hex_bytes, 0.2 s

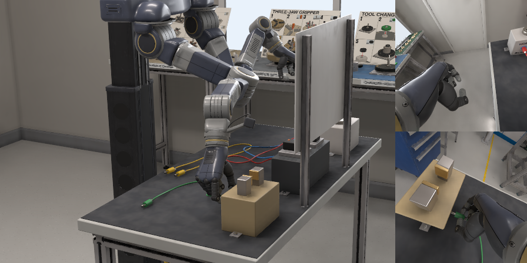R 58 632 1545, 33 94 6, -54 24 -80, 2, tips 18 34 106, 18 57 107, 7 45 62, -10 43 56, -22 42 51. L 336 517 2406, -1 97 -26, -100 0 3, 10, tips 17 -29 107, 18 -65 108, 6 -43 74, -10 -40 66, -21 -39 59. Base. Camera 1519, -1 28 96, 100 3 0

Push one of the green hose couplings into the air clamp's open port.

83E7F18177FD80181EFFF8008008008008008008008008008008008008008008007FD8037FE800800800E48800800800800800800800800800800800800800800800800800800
